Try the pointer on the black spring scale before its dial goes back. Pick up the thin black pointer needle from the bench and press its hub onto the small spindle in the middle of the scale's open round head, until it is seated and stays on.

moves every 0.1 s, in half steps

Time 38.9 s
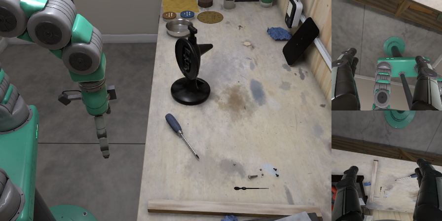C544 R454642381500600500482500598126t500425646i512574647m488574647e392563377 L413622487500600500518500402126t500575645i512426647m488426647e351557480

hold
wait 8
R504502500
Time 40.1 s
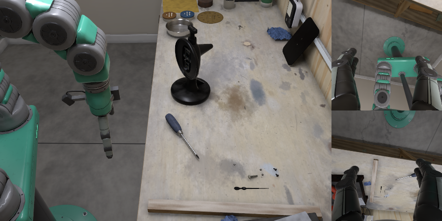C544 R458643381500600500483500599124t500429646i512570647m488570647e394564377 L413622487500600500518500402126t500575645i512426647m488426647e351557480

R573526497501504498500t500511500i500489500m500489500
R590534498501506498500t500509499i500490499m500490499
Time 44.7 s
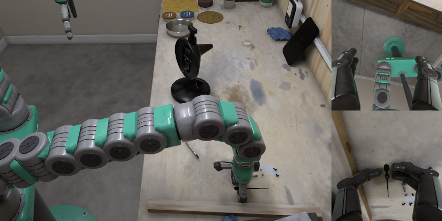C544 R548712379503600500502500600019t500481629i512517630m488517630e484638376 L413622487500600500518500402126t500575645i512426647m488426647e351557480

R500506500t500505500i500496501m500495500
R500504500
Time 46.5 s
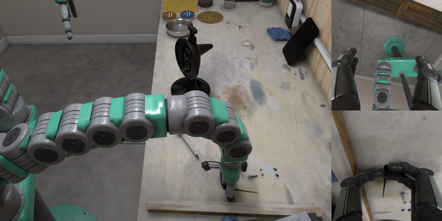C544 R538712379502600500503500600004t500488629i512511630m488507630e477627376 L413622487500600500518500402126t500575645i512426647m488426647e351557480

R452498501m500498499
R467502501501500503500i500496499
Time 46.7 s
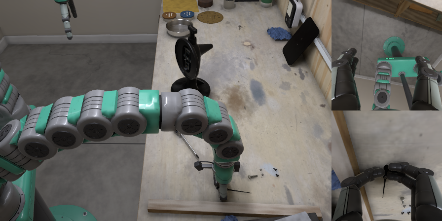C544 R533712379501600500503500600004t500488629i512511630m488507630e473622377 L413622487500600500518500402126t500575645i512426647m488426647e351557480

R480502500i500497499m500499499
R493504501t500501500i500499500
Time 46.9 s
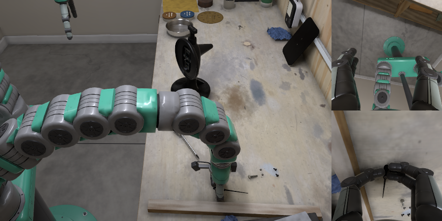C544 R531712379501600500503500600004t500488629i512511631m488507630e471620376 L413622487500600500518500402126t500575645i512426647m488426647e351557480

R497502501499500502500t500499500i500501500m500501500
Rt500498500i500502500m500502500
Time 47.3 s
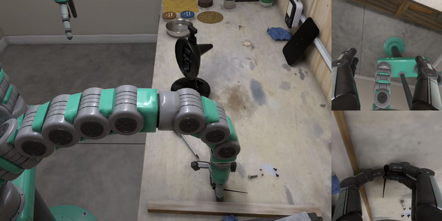C544 R531712379500600500503500600007t500486629i512513630m488509630e472621377 L413622487500600500518500402126t500575645i512426647m488426647e351557480

Rt500493500i500507500m500508500
Rt500493500i500508500m500509500
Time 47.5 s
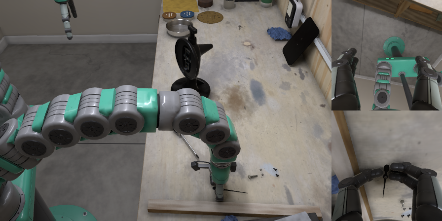C544 R531712379500600500503500600014t500483629i512516630m488512630e472621377 L413622487500600500518500402126t500575645i512426647m488426647e351557480

Rt500493501i500507500
hold
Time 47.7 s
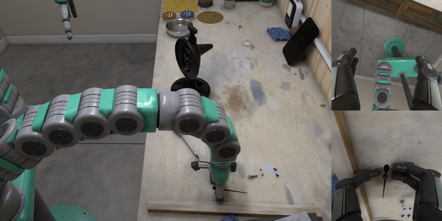C544 R531712379500600500503500600022t500479629i512520630m488517630e472621377 L413622487500600500518500402126t500575645i512426647m488426647e351557480

Rt500497501i500501501
Ri500499501
Rt500501501
Rt500503500
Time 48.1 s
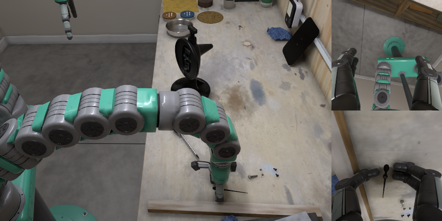C544 R531712379500600500503500600024t500478630i512520631m488518630e472621377 L413622487500600500518500402126t500575645i512426647m488426647e351557480

Rt500505498i500498499m500498499
Rt500505498
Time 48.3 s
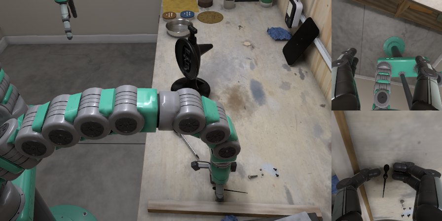C544 R531712379500600500503500600021t500480629i512520630m488518630e472621377 L413622487500600500518500402126t500575645i512426647m488426647e351557480

R504496500500502500500
R512490499500508500500
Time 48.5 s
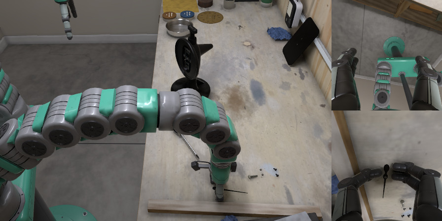C544 R531712379500600500504500600017t500483628i512519630m488516629e472621376 L413622487500600500518500402126t500575645i512426647m488426647e351557480

R524490495500514500500t500498502i500499501m500502501
R518496495
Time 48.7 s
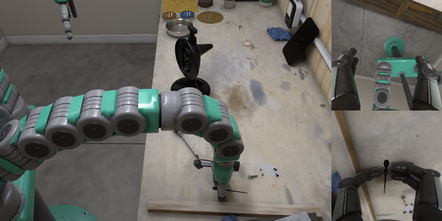C544 R534711379500600500509500600017t500483628i512519630m488516629e474622376 L413622487500600500518500402126t500575645i512426647m488426647e351557480

hold
hold
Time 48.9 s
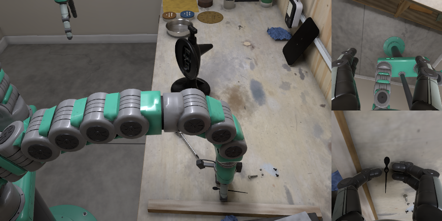C544 R535711379500600500510500600019t500481630i512518631m488518630e474623376 L413622487500600500518500402126t500575645i512426647m488426647e351557480

R500500500500500500500
R517504496
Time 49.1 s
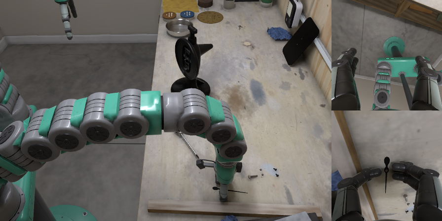C544 R535711378499600500510500600020t500481630i512518631m488518630e474623376 L413622487500600500518500402126t500575645i512426647m488426647e351557480

R539510491
R534512491
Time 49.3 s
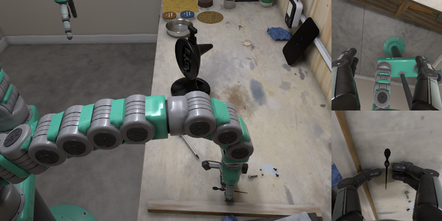C544 R540712377499600500510500599020t500481630i512518631m488518630e477627375 L413622487500600500518500402126t500575645i512426647m488426647e351557480

R515510496
hold
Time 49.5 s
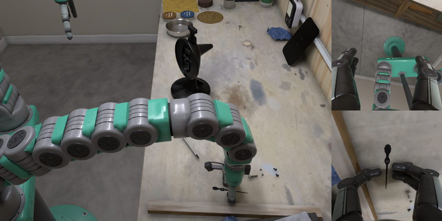C544 R540712377499600500510500600019t500481629i512518631m488518630e479630375 L413622487500600500518500402126t500575645i512426647m488426647e351557480

R500504500
hold
Rt500499500
Rt500501500i500499500m500499500
R500502500t500505500i500495500m500495500
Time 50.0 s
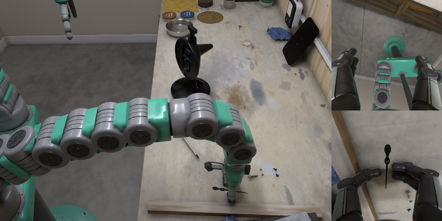C544 R540712377500600500510500599019t500481629i512518630m488518630e479630375 L413622487500600500518500402126t500575645i512426647m488426647e351557480

hold
Ri500495500m500496500
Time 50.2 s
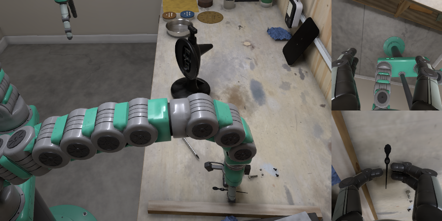C544 R540712377500600500510500599012t500485629i512515630m488515630e479630375 L413622487500600500518500402126t500575645i512426647m488426647e351557480

Rt500503500i500495500m500496500
Ri500495500m500496500
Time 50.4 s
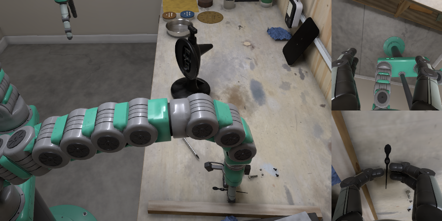C544 R540712377500600500510500599009t500486629i512512630m488513630e479630375 L413622487500600500518500402126t500575645i512426647m488426647e351557480

R500504500t500503500i500495500m500496500
Rt500503500i500495500m500496500
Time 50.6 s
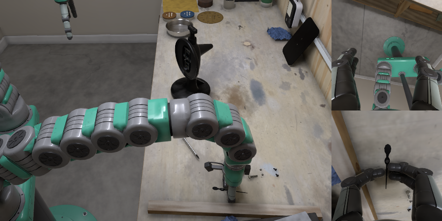C544 R540712377500600500510500600004t500488629i512509630m488510630e479630375 L413622487500600500518500402126t500575645i512426647m488426647e351557480

Rt500503501i500496501m500496501
Rt500503501i500496501m500496501
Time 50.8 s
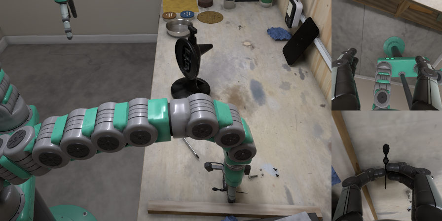C544 R540712377500600500510500600000t500490629i512506630m488508630e479630375 L413622487500600500518500402126t500575645i512426647m488426647e351557480

Rt500504501m500496501
Rt500500499i500499499m500500499
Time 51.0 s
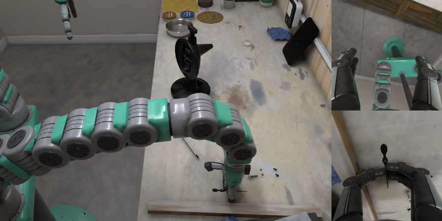C544 R540712377500600500510500600000t500491630i512506631m488506631e479630375 L413622487500600500518500402126t500575645i512426647m488426647e351557480

R500504500t500502498i500497498m500500499
Rm500499498
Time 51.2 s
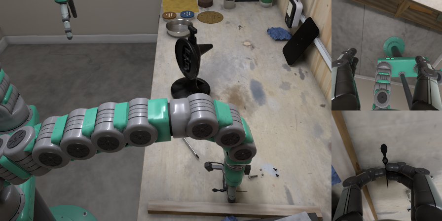C544 R540712377500600500510500600000t500490629i512506630m488506630e479630375 L413622487500600500518500402126t500575645i512426647m488426647e351557480

R500502500t500503498m500498499
hold
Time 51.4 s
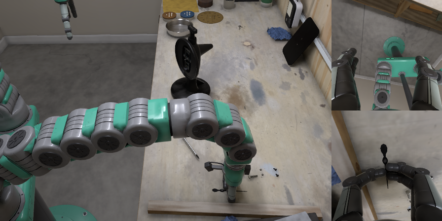C544 R540712377500600500510500600000t500490629i512506630m488506630e479630375 L413622487500600500518500402126t500575645i512426647m488426647e351557480

hold
R500494500
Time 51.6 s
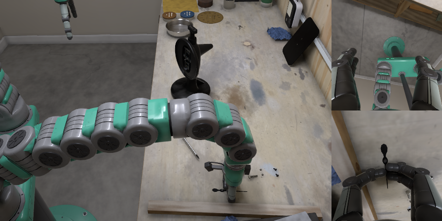C544 R540712377500600500510500600000t500490629i512506630m488506630e479630375 L413622487500600500518500402126t500575645i512426647m488426647e351557480

R500488500
R500482500
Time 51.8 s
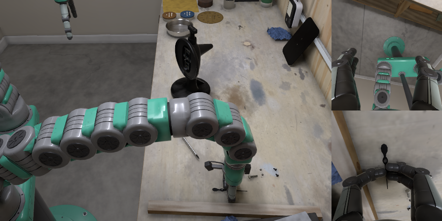C544 R540711377500600500510500600000t500490629i512506631m488506630e479629375 L413622487500600500518500402126t500575645i512426647m488426647e351557480

R500478500
R500474500
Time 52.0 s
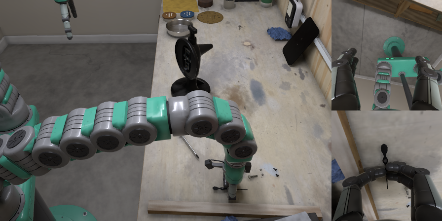C544 R541709377500600500510500600000t500490629i512506631m488506630e479628375 L413622487500600500518500402126t500575645i512426647m488426647e351557480

R498476499
R498486499
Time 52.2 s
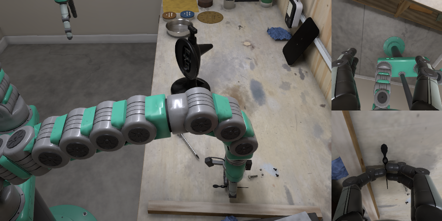C544 R540706377500600500510500600000t500490629i512506631m488506630e478627375 L413622487500600500518500402126t500575645i512426647m488426647e351557480

hold
hold
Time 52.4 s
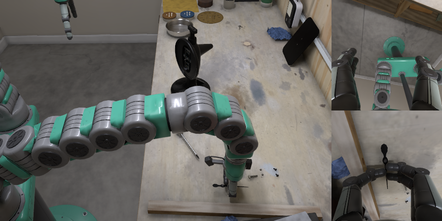C544 R540705377500600500510500600000t500490629i512506631m488506630e478627375 L413622487500600500518500402126t500575645i512426647m488426647e351557480

R498496504503504499500
R497490507504508500500
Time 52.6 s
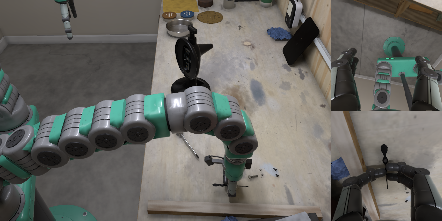C544 R540705378500600501512499599000t500490629i512506631m488506630e478626375 L413622487500600500518500402126t500575645i512426647m488426647e351557480

R494484513509514500500
R491482520512518499500
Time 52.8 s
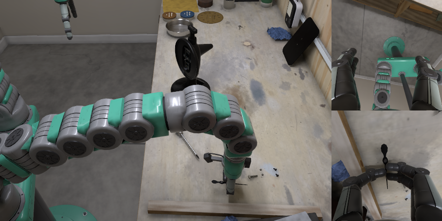C544 R539703379500600505518495598000t500490629i512506631m488506630e477625374 L413622487500600500518500402126t500575645i512426647m488426647e351557480

R488476527513522495500
R483472534515526496500
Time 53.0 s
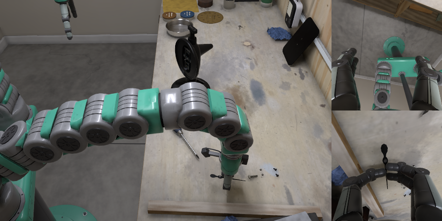C544 R538700383503600509526490596000t500491629i512506631m488506630e475621374 L413622487500600500518500402126t500575645i512426647m488426647e351557480

R478472541517528496500
R481468544516528494500
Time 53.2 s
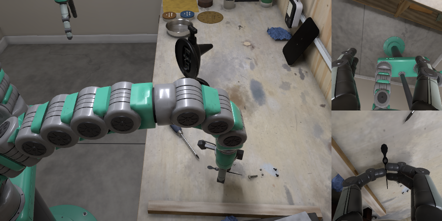C544 R536697387506599515535484592000t500491629i512506631m488506630e471616374 L413622487500600500518500402126t500575645i512426647m488426647e351557480

R477474547517526492500
R477470553517526490500
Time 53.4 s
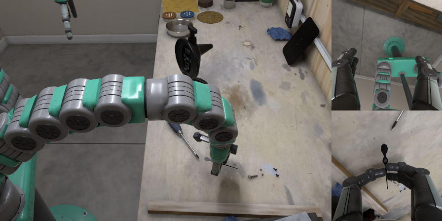C544 R534694393512597520543477587000t500491629i512506631m488506630e466611374 L413622487500600500518500402126t500575645i512426647m488426647e351557480

R474472554519524491500
R470472559520524489500
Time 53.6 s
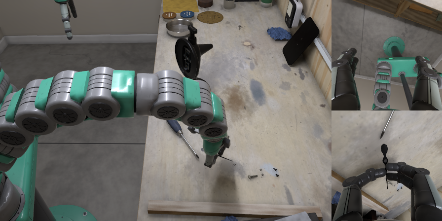C544 R531691399517595526550469581000t500491629i512506631m488506630e460606375 L413622487500600500518500402126t500575645i512426647m488426647e351557480

R471472561518524488500
R469472565519522486500
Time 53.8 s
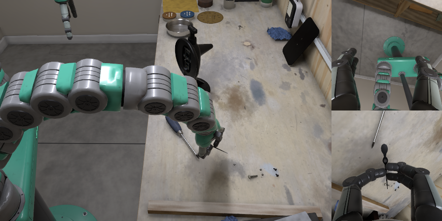C544 R528688406524592530555462574000t500491629i512506631m488506630e454602376 L413622487500600500518500402126t500575645i512426647m488426647e351557480

R468476569520520485500
R468474569521518483500
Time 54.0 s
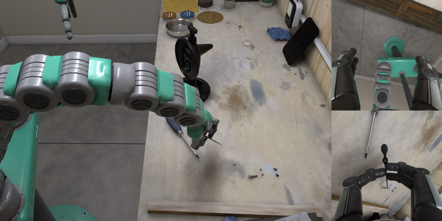C544 R525685414533588535558453566000t500491629i512506631m488506630e447598377 L413622487500600500518500402126t500575645i512426647m488426647e351557480

R468474573521516483500
R470474574521516481500
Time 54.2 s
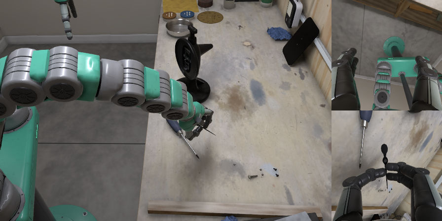C544 R521683422540583539558444559000t500491629i512506631m488506630e441595379 L413622487500600500518500402126t500575645i512426647m488426647e351557480

R466480577520516480500i500496497m500499500
R466478579520514480500
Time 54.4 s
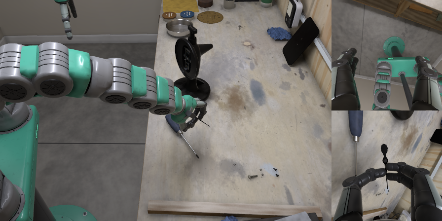C544 R518680430549576542557436551000t500490629i512506630m488506630e435594381 L413622487500600500518500402126t500575645i512426647m488426647e351557480

R467480580520512478500
R467484580520512478500
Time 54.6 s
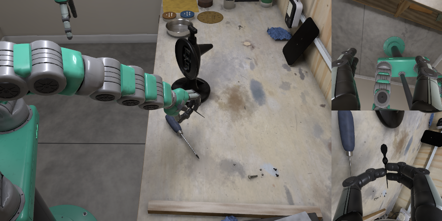C544 R515678439557569545554427543000t500490629i512506630m488506630e430594382 L413622487500600500518500402126t500575645i512426647m488426647e351557480

R467482580519512476500
R469482580518512475500
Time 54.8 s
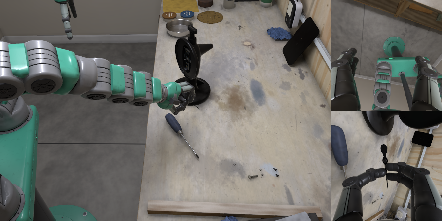C544 R512676447564560547549420536000t500490629i512506630m488506630e427595384 L413622487500600500518500402126t500575645i512426647m488426647e351557480

R468488582518510475500
R472486579518510473500
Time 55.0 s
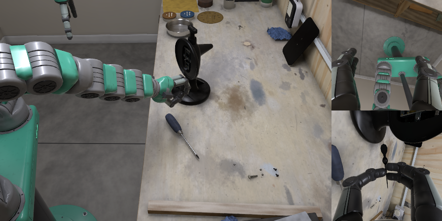C544 R509674456571551548542414529000t500490629i512506630m488506630e425597387 L413622487500600500518500402126t500575645i512426647m488426647e351557480

R472488579518510473500e502546525
R474488578516510472500e506550536
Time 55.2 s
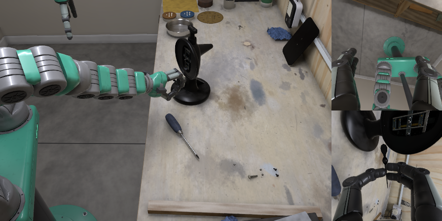C544 R506673464578541548535409522000t500490629i512506630m488506630e425602390 L413622487500600500518500402126t500575645i512426647m488426647e351557480

R478492569514508473500e509550539
R481496557512506477500e509546539
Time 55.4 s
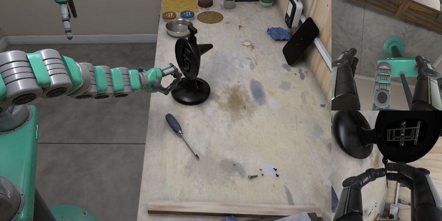C544 R503672471582532548527405517000t500490629i512506630m488506630e425606394 L413622487500600500518500402126t500575645i512426647m488426647e351557480

R487496545511506481500e509540534
R492498534508506486500e507532529
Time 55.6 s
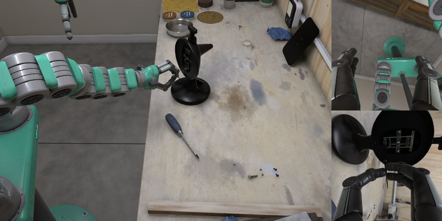C544 R502671476585525547522403512000t500490629i512506630m488506630e426610398 L413622487500600500518500402126t500575645i512426647m488426647e351557480

R494500524505504489500
R498500514503502493500
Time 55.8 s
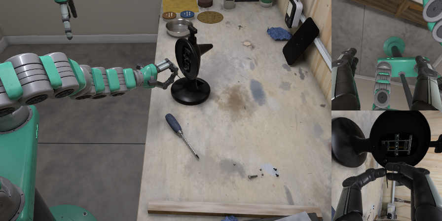C544 R502671478586522546519402511000t500490629i512506630m488506630e427613401 L413622487500600500518500402126t500575645i512426647m488426647e351557480

R499502508502500496500
hold
